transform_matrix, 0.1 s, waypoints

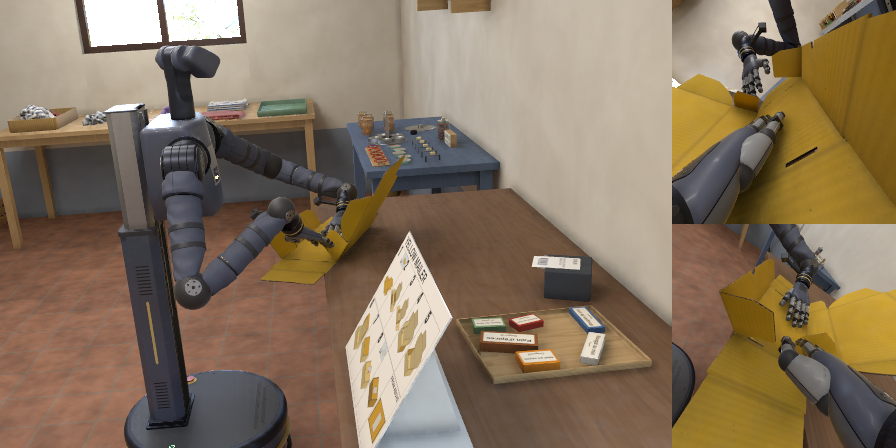R 363 -154 806, 2 2 -100, 53 85 2, 40, tips 59 94 70, 27 144 96, 3 155 100, -18 145 97, -40 123 85. L 471 126 736, -7 -33 -94, 25 91 -33, 30, tips 56 -104 74, 27 -143 97, 4 -154 102, -18 -145 97, -40 -123 85. Base. Camera 386 -2010 1517, 4 95 -31, 100 -6 -6
right matrix: -0.846 0.533 0.018 0.363 0.533 0.846 0.018 -0.154 -0.006 0.025 -1.000 0.806; gripper: 0.040; thumb: 0.059 0.094 0.070; index: 0.027 0.144 0.096; middle: 0.003 0.155 0.100; ring: -0.018 0.145 0.097; little: -0.040 0.123 0.085
left matrix: -0.965 0.252 -0.075 0.471 0.263 0.908 -0.325 0.126 -0.014 -0.333 -0.943 0.736; gripper: 0.030; thumb: 0.056 -0.104 0.074; index: 0.027 -0.143 0.097; middle: 0.004 -0.154 0.102; ring: -0.018 -0.145 0.097; little: -0.040 -0.123 0.085
base: 0.000 0.000 0.000

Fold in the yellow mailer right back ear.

right matrix: -0.825 0.565 -0.017 0.364 0.566 0.824 -0.033 -0.137 -0.004 -0.037 -0.999 0.808; gripper: 0.036; index: 0.028 0.143 0.096; middle: 0.001 0.145 0.111
left matrix: -0.965 0.253 -0.073 0.471 0.263 0.916 -0.304 0.127 -0.010 -0.312 -0.950 0.732; gripper: 0.015; index: 0.027 -0.142 0.099; middle: 0.003 -0.146 0.110; little: -0.040 -0.123 0.084
